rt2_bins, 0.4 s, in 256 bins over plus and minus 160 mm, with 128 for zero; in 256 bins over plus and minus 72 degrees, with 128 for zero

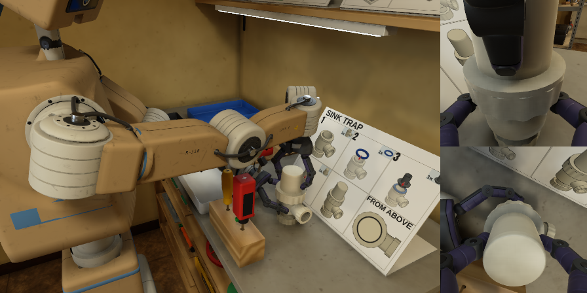R 533 -110 135, 0 -1 -100, 41 -91 0, 53, tips 0 -34 146, 0 35 146. L 537 -114 60, 46 -85 -26, -88 -47 0, 61, tips 0 42 146, 0 -36 146. Base. Camera 63 -688 624, 36 81 -47, 91 -41 -1

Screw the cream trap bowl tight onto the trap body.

0 128 128 128 128 128 122 178 128 128 128 128 128 128 128 128 128 128 128 128 161 128 128 128 128 128 128 128 128 128
